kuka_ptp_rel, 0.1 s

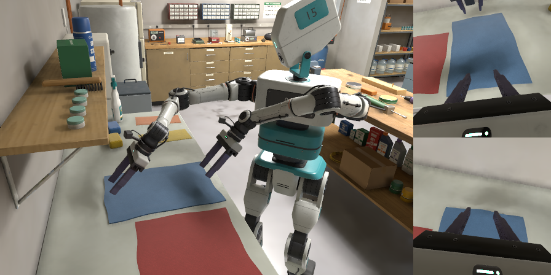R joints 85 47 -89 68 -132 71 73, 688 -478 66, 49 -46 -74, -68 -73 0, 69. L joints 111 -14 -113 95 -117 47 -96, 423 -235 65, 46 -45 -76, -70 -72 0, 69. Torso joints 355. Camera 1374 258 723, -80 -42 -43, -47 88 2

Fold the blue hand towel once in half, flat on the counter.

R: PTP_REL {A1 0.04, A2 0.20, A3 0.02, A4 0.32, A5 -0.03, A6 0.14, A7 0.06}
L: PTP_REL {A1 0.05, A2 -0.09, A3 0.15, A4 0.04, A5 0.03, A6 0.16, A7 0.07}
